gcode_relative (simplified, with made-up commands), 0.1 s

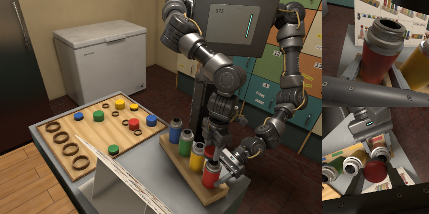R 615 -73 980, -1 0 -100, 89 46 0, 50. L 627 -55 854, 51 -77 -37, -83 -55 0, 60. Base. Camera 1185 -211 1550, -82 -7 -57, -11 99 3

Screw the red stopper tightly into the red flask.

T1 G91 G1 X2.3 Y4.2 Z-2.5 A0.1 B0.0 C0.3 S39.8
T2 G91 G1 X0.0 Y0.0 Z0.0 A0.0 B0.0 C0.0 S49.6
